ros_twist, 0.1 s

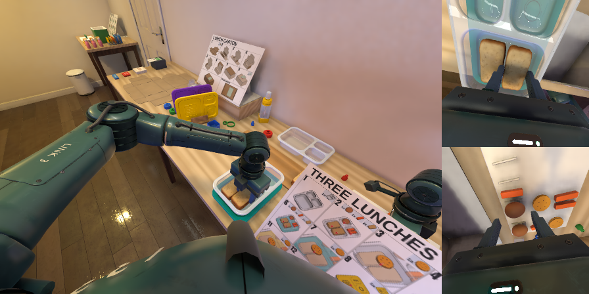R 304 -438 75, -15 -15 -98, 71 -70 0, 64. L 392 -45 94, 0 0 -100, -71 -70 0, 46. Base. Head 6 45. Camera 110 8 576, 71 7 -70, 10 -100 0

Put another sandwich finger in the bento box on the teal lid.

right_twist: {linear: {x: -0.017, y: -0.010, z: -0.098}, angular: {x: -0.01, y: 0.02, z: -0.10}}
right_gripper: {position: 0.064}
left_twist: {linear: {x: 0.000, y: 0.000, z: 0.000}, angular: {x: 0.00, y: 0.00, z: 0.00}}
left_gripper: {position: 0.061}
cmd_vel: {linear: {x: 0.000, y: 0.000}, angular: {z: 0.00}}
head: {pan: 0.00, tilt: 0.00}
